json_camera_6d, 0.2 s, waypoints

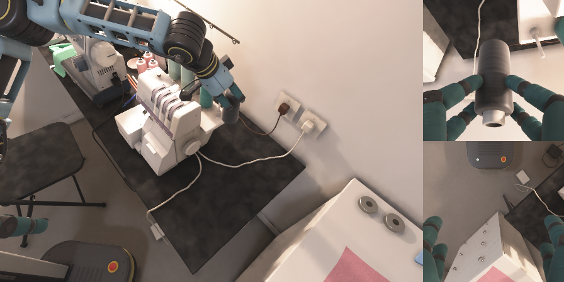R -207 139 189, -7 58 82, 8 -81 58, 112, tips 19 -66 131, 19 66 131, -19 66 131, -19 -66 131. L 51 -116 576, 45 30 84, -44 -74 50, 24, tips 19 20 130, 19 -20 130, -19 -23 131, -19 24 131. Camera 734, 7 -57 -82
{"right": {"position": [-0.207, 0.139, 0.189], "rotation": [-0.995, -0.103, -0.010, 0.079, -0.812, 0.579], "gripper": 0.112, "thumb": [0.019, -0.066, 0.131], "index": [0.019, 0.066, 0.131], "middle": [-0.019, 0.066, 0.131], "ring": [-0.019, -0.066, 0.131]}, "left": {"position": [0.051, -0.116, 0.576], "rotation": [-0.777, 0.596, 0.201, -0.441, -0.744, 0.502], "gripper": 0.024, "thumb": [0.019, 0.020, 0.130], "index": [0.019, -0.020, 0.130], "middle": [-0.019, -0.023, 0.131], "ring": [-0.019, 0.024, 0.131]}}

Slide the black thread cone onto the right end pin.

{"right": {"position": [-0.207, 0.139, 0.189], "rotation": [-0.995, -0.103, -0.009, 0.079, -0.812, 0.578], "gripper": 0.112, "thumb": [0.019, -0.066, 0.131], "index": [0.019, 0.066, 0.131], "middle": [-0.019, 0.066, 0.131], "ring": [-0.019, -0.066, 0.131]}, "left": {"position": [0.050, -0.154, 0.590], "rotation": [-0.716, 0.685, 0.137, -0.575, -0.688, 0.442], "gripper": 0.009, "thumb": [0.018, 0.013, 0.127], "index": [0.019, -0.006, 0.125], "middle": [-0.019, -0.005, 0.125], "ring": [-0.019, 0.005, 0.125]}}
